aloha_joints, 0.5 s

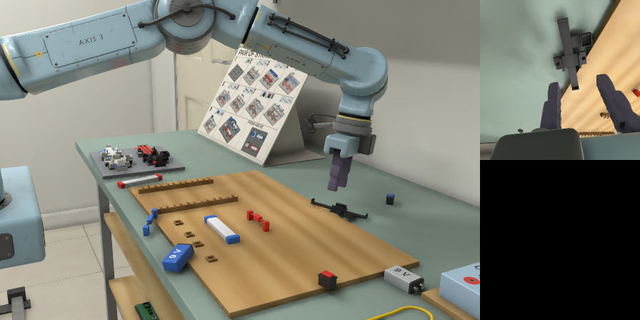R joints 8 67 -21 49 -10 90 5, 697 -192 57, -17 0 -99, -81 -56 14, 42. Torso joints 526. Base. Camera 154 -877 333, 42 87 -27, 90 -44 0
[0.146, 1.176, -0.367, 0.851, -0.175, 1.575, 0.088, 0.58, 0.526, 0.000, 0.000, 0.000]

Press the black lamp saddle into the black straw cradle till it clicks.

[0.163, 1.216, -0.365, 0.794, -0.179, 1.590, 0.080, 0.58, 0.526, 0.000, 0.000, 0.000]
